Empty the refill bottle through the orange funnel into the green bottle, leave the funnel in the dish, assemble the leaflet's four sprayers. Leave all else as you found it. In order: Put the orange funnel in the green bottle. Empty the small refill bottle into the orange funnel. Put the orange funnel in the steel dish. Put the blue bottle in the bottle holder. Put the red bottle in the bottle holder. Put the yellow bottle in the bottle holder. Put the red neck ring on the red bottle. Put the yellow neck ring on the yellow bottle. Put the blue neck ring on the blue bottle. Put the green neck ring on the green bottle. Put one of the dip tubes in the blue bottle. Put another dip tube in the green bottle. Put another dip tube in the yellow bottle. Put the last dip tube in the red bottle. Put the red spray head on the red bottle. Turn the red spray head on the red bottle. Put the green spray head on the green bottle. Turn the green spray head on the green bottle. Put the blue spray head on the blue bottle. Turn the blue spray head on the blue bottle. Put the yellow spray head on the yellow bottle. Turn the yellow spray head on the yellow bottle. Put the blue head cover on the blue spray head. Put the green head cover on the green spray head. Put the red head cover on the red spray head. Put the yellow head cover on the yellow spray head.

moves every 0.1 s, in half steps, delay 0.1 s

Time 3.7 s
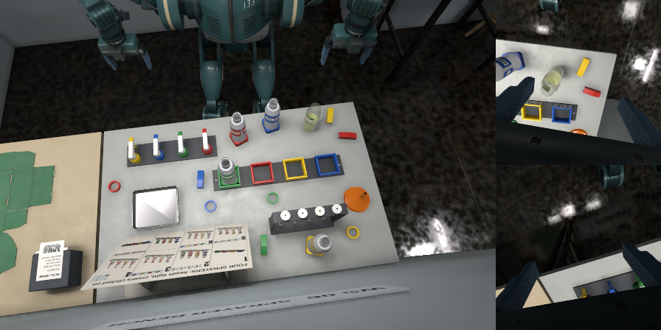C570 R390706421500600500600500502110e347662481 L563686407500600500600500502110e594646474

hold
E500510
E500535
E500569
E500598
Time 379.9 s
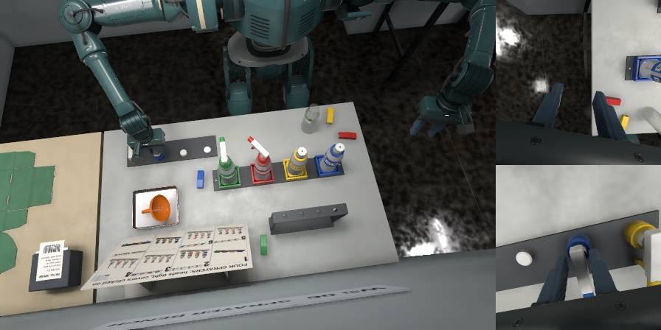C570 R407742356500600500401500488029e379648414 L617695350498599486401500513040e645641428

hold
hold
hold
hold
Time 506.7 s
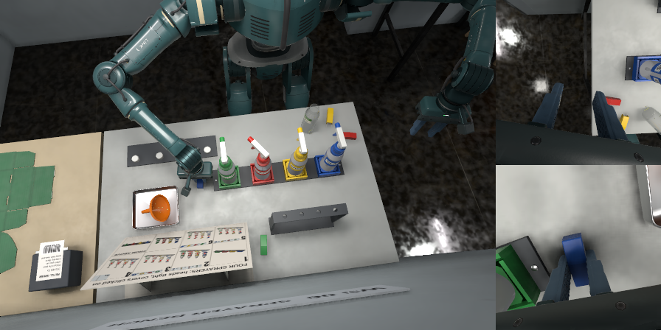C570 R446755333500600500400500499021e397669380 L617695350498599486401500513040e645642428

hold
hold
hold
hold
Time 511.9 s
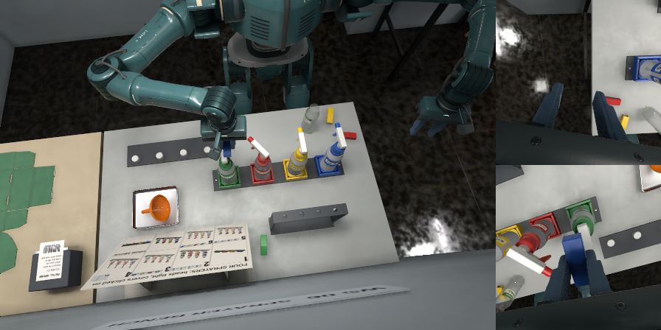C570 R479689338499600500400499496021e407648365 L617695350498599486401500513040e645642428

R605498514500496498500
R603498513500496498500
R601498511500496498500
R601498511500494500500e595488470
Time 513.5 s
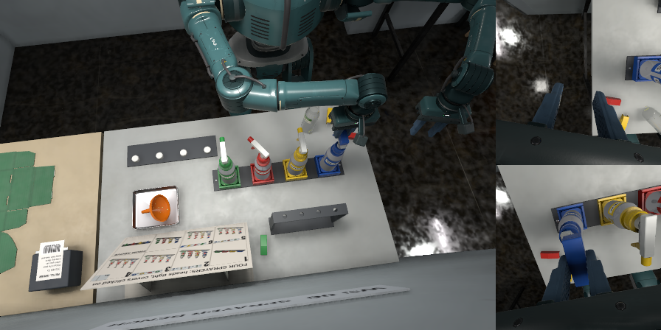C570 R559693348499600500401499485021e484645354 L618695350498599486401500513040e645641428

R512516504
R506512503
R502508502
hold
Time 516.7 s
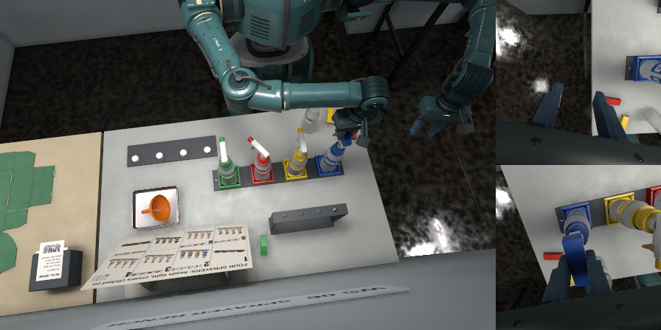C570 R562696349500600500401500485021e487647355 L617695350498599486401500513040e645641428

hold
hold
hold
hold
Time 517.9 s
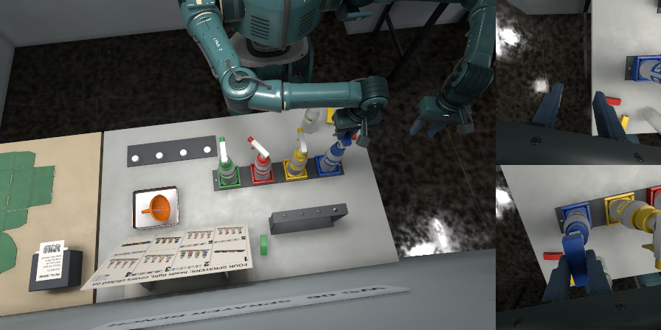C570 R562696349500600500401500485021e487647355 L617695350498599486401500513040e645641428

hold
hold
hold
hold
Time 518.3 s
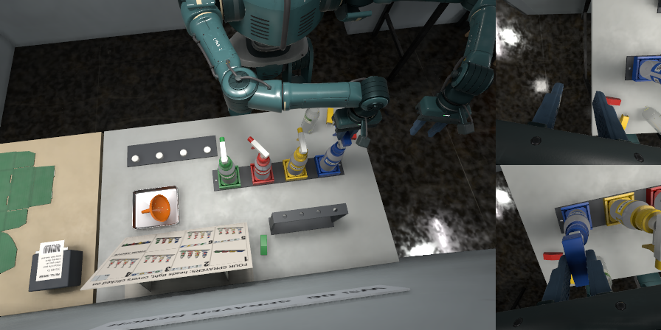C570 R562696349500600500401500485021e487647355 L617695350498599486401500513040e645641428

hold
hold
hold
hold
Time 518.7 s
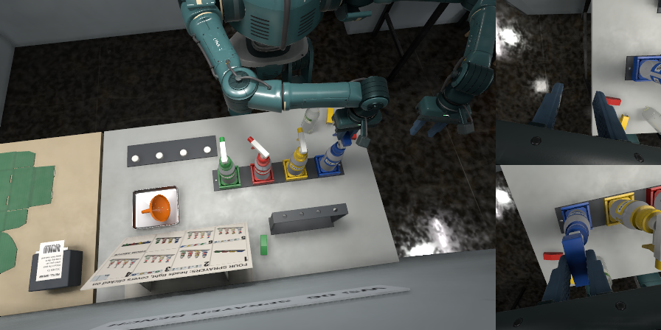C570 R562696349500600500401500485021e487647355 L617695350498599486401500513040e645641428

hold
hold
hold
hold
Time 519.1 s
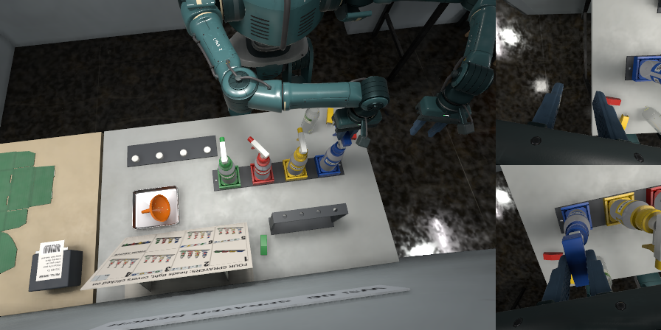C570 R562696349500600500401500485021e487647355 L617695350498599486401500513040e645641428

hold
hold
hold
hold
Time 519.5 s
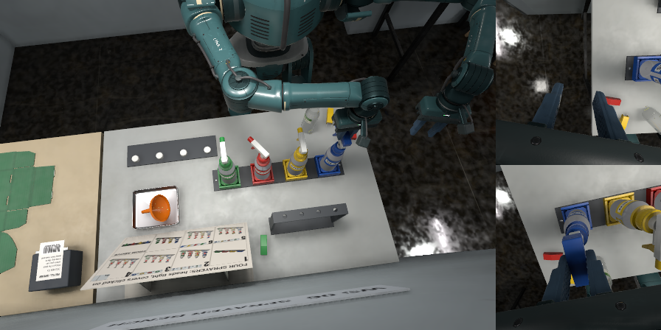C570 R562696349500600500401500485021e487647355 L617695350498599486401500513040e645641428

hold
hold
hold
hold
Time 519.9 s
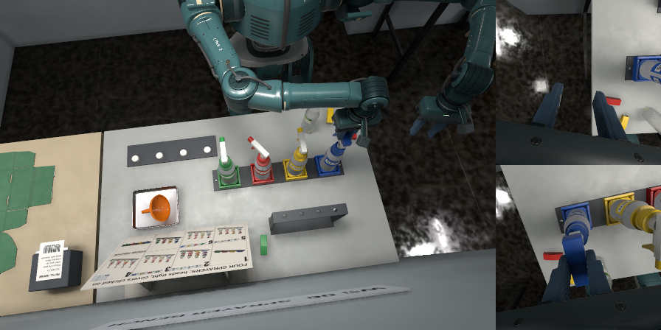C570 R562696349500600500401500485021e487647355 L617695350498599486401500513040e645641428

hold
hold
hold
hold
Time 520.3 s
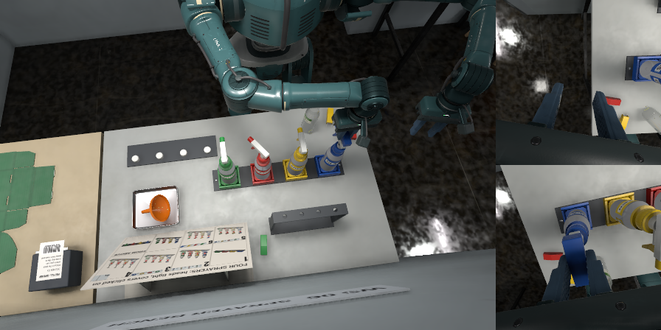C570 R562696349500600500401500485021e487647355 L617695350498599486401500513040e645641428

hold
hold
hold
hold
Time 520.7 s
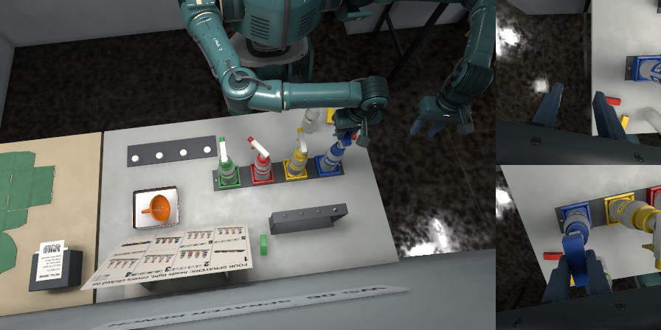C570 R562696349500600500401500485021e487647355 L617695350498599486401500513040e645641428

hold
hold
hold
hold
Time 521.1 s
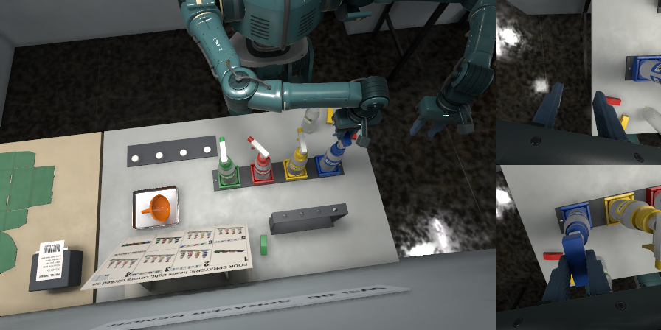C570 R562696349500600500401500485021e487647355 L617695350498599486401500513040e645641428

hold
hold
hold
hold
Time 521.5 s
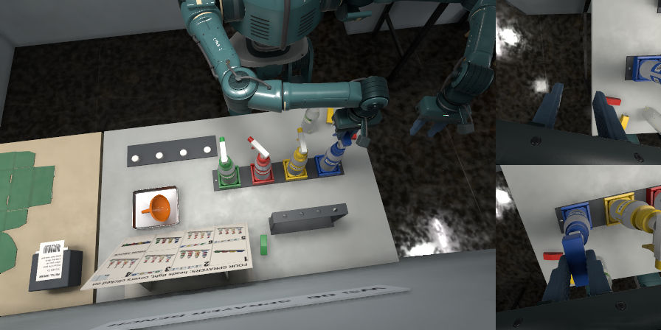C570 R562696349500600500401500485021e487647355 L617695350498599486401500513040e645641428

hold
hold
hold
hold
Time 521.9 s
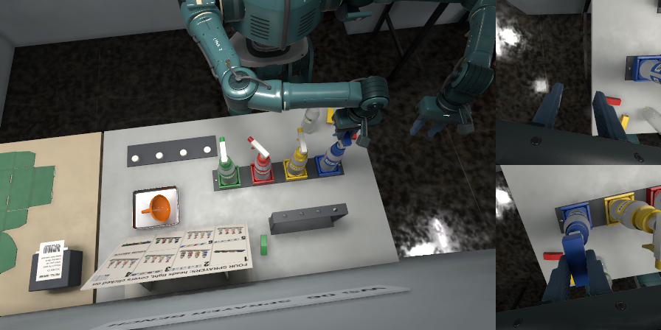C570 R562696349500600500401500485021e487647355 L617695350498599486401500513040e645641428

hold
hold
hold
hold
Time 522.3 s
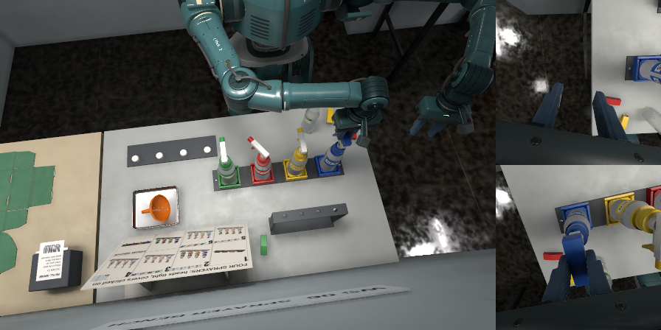C570 R562696349500600500401500485021e487647355 L617695350498599486401500513040e645641428

hold
hold
hold
hold
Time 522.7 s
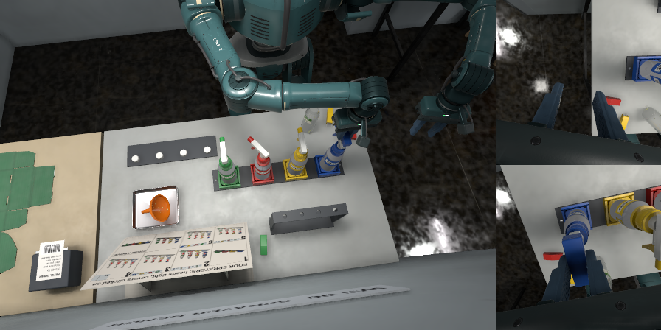C570 R562696349500600500401500485021e487647355 L617695350498599486401500513040e645641428

hold
hold
hold
hold
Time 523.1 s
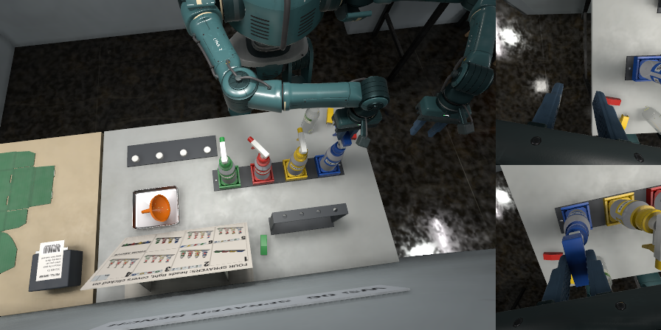C570 R562696349500600500401500485021e487647355 L617695350498599486401500513040e645641428

hold
R500502500
R500504502
R498506502
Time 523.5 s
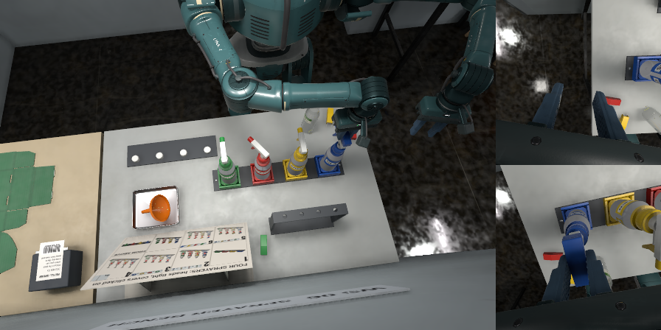C570 R562696349500600500401500485021e487647355 L617695350498599486401500513040e645641428

R498506502500502500500
R500506502
R500506502
R500506502
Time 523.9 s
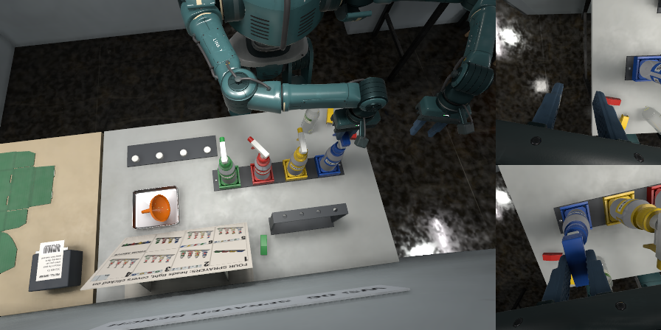C570 R561698349500600500401500486021e487647355 L617695350498599486401500513040e645641428

R500508500
R500508500
R500506500
R500506500
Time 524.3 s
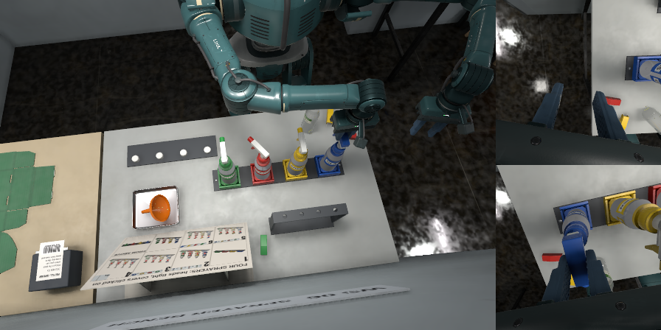C570 R561699350500600500401500486021e486648355 L617695350498599486401500513040e645641428

R500506500
R500508500
R500506500
R500506500
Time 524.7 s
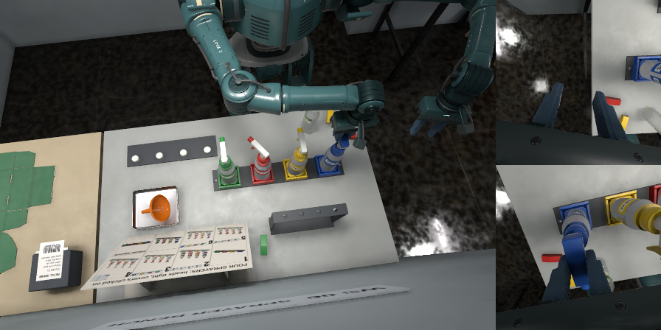C570 R561701350500600500401500486021e486649355 L617695350498599486401500513040e645641428

R500506500
R500506500
R500506500
R500508500
